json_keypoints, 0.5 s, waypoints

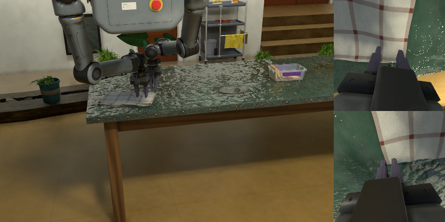R 516 -149 48, -1 0 -100, 40 92 0, 12. L 398 -62 52, 20 -10 -98, -46 -89 -1, 38. Base. Camera -1303 193 679, 90 -21 -39, -23 -97 -3
{"right": {"points": [518.0, -149.4, 168.3, 510.0, -163.9, 48.3, 522.7, -134.2, 48.3]}, "left": {"points": [374.3, -51.0, 169.5, 384.7, -88.0, 52.3, 411.2, -37.0, 52.6]}, "base": [0.0, 0.0, 0.000]}

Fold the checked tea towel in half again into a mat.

{"right": {"points": [543.7, -38.6, 198.6, 526.4, -70.5, 78.7, 554.1, -4.6, 78.5]}, "left": {"points": [399.4, 27.6, 199.4, 399.4, -11.8, 80.4, 428.3, 54.6, 80.4]}, "base": [0.1, 0.1, 0.000]}
